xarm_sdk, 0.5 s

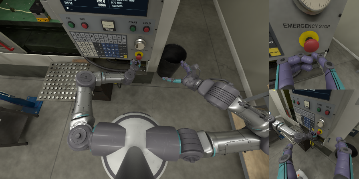R 276 -135 1616, 70 57 -43, 67 -74 11, 83, tips 0 -50 96, 8 49 97, -8 49 97. L 490 7 1383, 91 -30 -29, -31 -95 0, 0, tips 0 0 96, 8 -7 72, -8 -7 72. Camera 38 3 1982, 38 2 -92, 6 -100 0
right.set_servo_cartesian([276.4, -135.4, 1616.3, 165.7, -63.9, 55.0])
right.set_gripper_position(850)
right.move_thumb(0.0, -49.8, 96.1)
right.move_index(7.6, 49.0, 96.9)
right.move_middle(-7.6, 49.0, 96.9)
left.set_servo_cartesian([489.5, 7.2, 1382.7, 180.0, -73.0, -18.0])
left.set_gripper_position(0)
left.move_thumb(0.0, 0.3, 96.0)
left.move_index(7.6, -7.2, 71.9)
left.move_middle(-7.6, -7.2, 71.9)

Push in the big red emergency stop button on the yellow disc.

right.set_servo_cartesian([276.7, -134.9, 1616.3, 165.6, -63.9, 55.1])
left.set_servo_cartesian([498.4, 5.5, 1383.1, 180.3, -72.8, -18.3])
left.move_thumb(0.0, 0.3, 96.5)
left.move_index(7.6, -7.3, 71.8)
left.move_middle(-7.6, -7.3, 71.8)
